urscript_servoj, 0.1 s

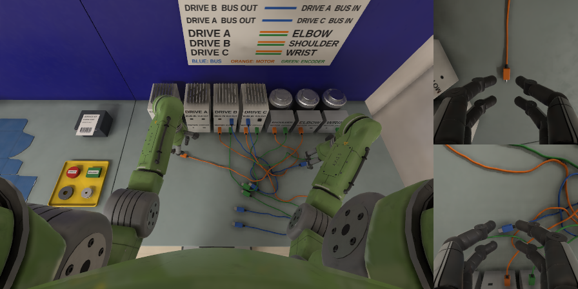R joints 34 -28 69 65 133 132 9, 388 -397 945, 2 1 -100, 1 100 1, 29, tips 19 -22 147, 18 22 147, -18 22 147, -18 -22 146. L joints -7 -29 88 35 37 -115 28, 467 155 933, 0 2 -100, -96 29 0, 28, tips 19 22 147, 18 -22 147, -18 -22 147, -18 23 147. Torso joints 817. Base. Head 0 62. Camera 97 -1 1645, 47 0 -88, 0 -100 0
servoj([0.5892, -0.4911, 1.2039, 1.1258, 2.3196, 2.3024, 0.1495]) # right
rq_move(196) # right
set_thumb([0.019, -0.022, 0.147]) # right
set_index([0.018, 0.022, 0.147]) # right
set_middle([-0.018, 0.022, 0.147]) # right
set_ring([-0.018, -0.022, 0.146]) # right
servoj([-0.1230, -0.5093, 1.5343, 0.6153, 0.6464, -2.0098, 0.4933]) # left
rq_move(198) # left
set_thumb([0.019, 0.022, 0.147]) # left
set_index([0.018, -0.022, 0.147]) # left
set_middle([-0.018, -0.022, 0.147]) # left
set_ring([-0.018, 0.023, 0.147]) # left
set_torso([0.817])
set_base([0.000, 0.000, 0.0000])
set_head([0.0021, 1.0801])

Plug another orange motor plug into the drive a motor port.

set_middle([-0.018, 0.022, 0.146]) # right
servoj([-0.1352, -0.5098, 1.5174, 0.6173, 0.6342, -1.9875, 0.4937]) # left
rq_move(197) # left
set_index([0.018, -0.021, 0.147]) # left
set_middle([-0.018, -0.023, 0.147]) # left
